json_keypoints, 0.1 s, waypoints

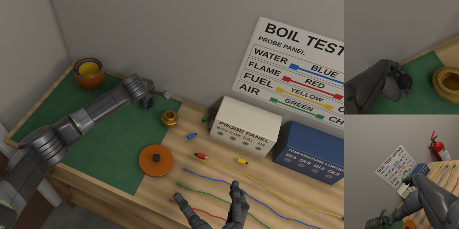R 414 59 358, 43 89 -18, 90 -44 -3, 96, tips 15 -12 123, 21 106 124, 4 106 125, -13 107 122, -28 104 102. L 595 518 21, 0 1 -100, -76 -66 0, 40, tips 15 -19 124, 25 -74 125, 5 -74 125, -10 -40 58, -21 -40 53. Base. Camera 218 -16 887, 40 40 -82, 78 -62 7
{"right": {"points": [363.2, -47.3, 379.4, 362.4, 84.5, 359.6, 466.5, 33.6, 356.3], "thumb": [14.9, -12.0, 123.1], "index": [21.1, 105.7, 124.2], "middle": [3.9, 106.2, 125.3], "ring": [-12.6, 106.7, 121.6], "little": [-28.2, 104.4, 102.2]}, "left": {"points": [595.3, 516.9, 140.7, 572.3, 497.7, 20.7, 617.8, 537.3, 20.8], "thumb": [14.9, -18.8, 124.2], "index": [24.8, -74.4, 125.1], "middle": [5.3, -73.8, 124.6], "ring": [-9.8, -40.1, 58.3], "little": [-21.3, -39.6, 53.0]}, "base": [0.0, 0.0, 0.000]}

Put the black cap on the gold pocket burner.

{"right": {"points": [363.0, -47.6, 379.3, 362.2, 84.3, 359.6, 466.4, 33.4, 356.4], "index": [21.1, 105.6, 124.3]}, "left": {"points": [594.6, 517.9, 190.7, 577.7, 502.2, 70.7, 612.4, 532.9, 70.8], "thumb": [19.0, -58.3, 110.0], "index": [21.9, -52.8, 119.3], "middle": [5.2, -54.4, 117.7], "ring": [-9.8, -41.0, 56.7], "little": [-21.2, -40.3, 52.1]}, "base": [-0.4, 0.2, 0.000]}
